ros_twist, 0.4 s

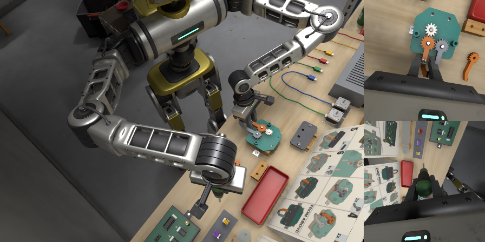R 532 -180 275, 0 0 -100, -72 -70 0, 29. L 351 92 55, 29 11 -95, 34 -94 0, 22. Base. Camera 661 -258 881, -49 14 -86, 50 85 -15

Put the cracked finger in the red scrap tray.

right_twist: {linear: {x: 0.000, y: 0.000, z: 0.000}, angular: {x: 0.00, y: 0.00, z: 0.00}}
right_gripper: {position: 0.000}
left_twist: {linear: {x: 0.000, y: 0.000, z: 0.004}, angular: {x: 0.00, y: 0.00, z: 0.00}}
left_gripper: {position: 0.000}
cmd_vel: {linear: {x: 0.000, y: 0.000}, angular: {z: 0.000}}
